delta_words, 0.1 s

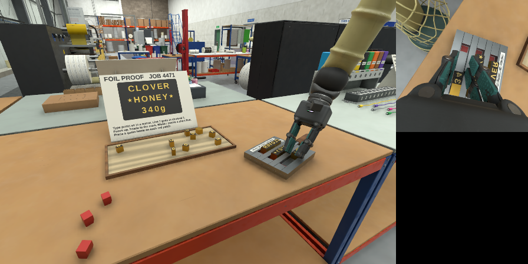R 298 296 497, -42 84 -34, -63 -1 77, 26. Base. Camera 1210, 0 43 90, 100 0 0

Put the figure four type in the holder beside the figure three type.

R down 1 tipaway 0 open 9 B500500500
